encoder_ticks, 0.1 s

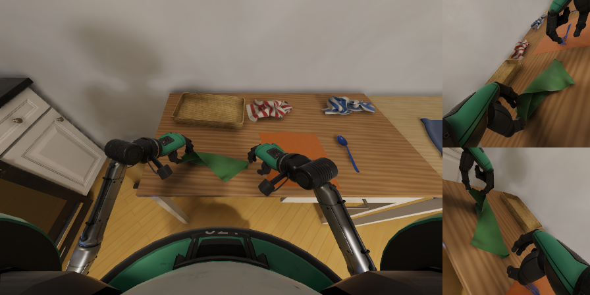R joints -21 19 -10 142 16 -68 -2, 343 -124 919, 14 8 -99, 89 42 16, 29, tips 15 25 124, 23 69 125, 7 69 125, -10 40 66, -22 39 59. L joints -10 18 -6 133 30 -73 -16, 383 136 917, 13 -7 -99, -81 57 -14, 29, tips 15 -25 125, 24 -69 125, 6 -69 125, -10 -40 66, -22 -39 60. Torso joints 330. Base. Head 0 52. Camera 95 0 1377, 58 0 -82, 0 -100 0
1812,2260,1935,3663,2236,1271,2022,29,15,25,124,23,69,125,7,69,125,-10,40,66,-22,39,59,1929,2252,1985,3560,2391,1221,1860,29,15,-25,125,24,-69,125,6,-69,125,-10,-40,66,-22,-39,60,330,0,0,2048,2047,2639

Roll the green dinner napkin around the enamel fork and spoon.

1812,2260,1935,3663,2235,1271,2022,29,15,25,124,23,69,125,6,70,125,-10,40,66,-21,40,59,1927,2256,1979,3558,2389,1215,1858,39,15,-18,125,24,-76,125,6,-76,125,-10,-40,66,-21,-39,60,330,0,0,2048,2048,2638
